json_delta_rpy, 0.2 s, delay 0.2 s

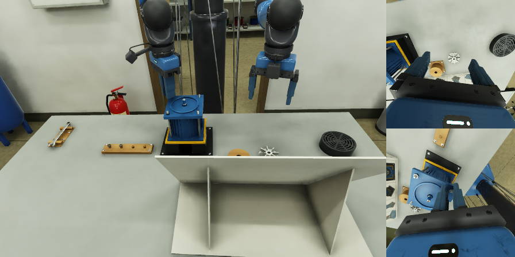R 428 -130 174, 0 0 -100, -82 -57 0, 16. L 460 171 169, 0 0 -100, 34 94 0, 94. Camera 1042 -4 525, -78 -7 -63, -5 100 -6

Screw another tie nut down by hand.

{"right": {"position": {"x": 0.2, "y": -0.2, "z": -4.1}, "rotation": {"roll": 0.0, "pitch": 0.0, "yaw": 0.2}}}
